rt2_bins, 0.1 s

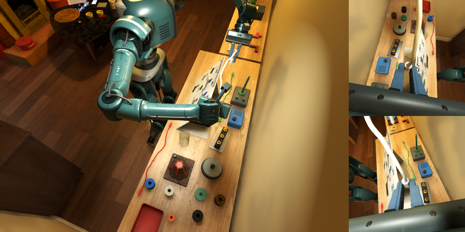R 454 -302 380, 6 74 -67, 100 -7 2, 13. L 457 -27 379, -1 -66 -75, -100 5 -4, 13. Base. Camera 462 -780 996, -20 49 -85, 93 36 -1

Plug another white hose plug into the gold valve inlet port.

0 128 128 128 128 128 128 255 128 128 128 128 128 128 240 131 128 128
